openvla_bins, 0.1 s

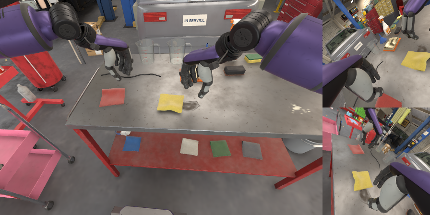R 157 -90 721, 6 67 74, -58 -58 57, 62, tips 27 38 218, 37 126 219, 7 126 219, -22 127 213, -48 130 191. L -207 -180 816, 6 67 74, -57 63 -52, 34, tips 26 -52 217, 37 -112 219, 7 -112 219, -22 -113 213, -49 -116 191. Camera 1506, -6 -66 -75

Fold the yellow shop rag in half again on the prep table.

116 137 129 126 135 137 94 128 128 128 128 128 128 128 128 128 128 128 128 128 128 128 128 128 128 128 128 128 52 128 128 128 128 128 128 128 128 128 128 128 128 128 128 128
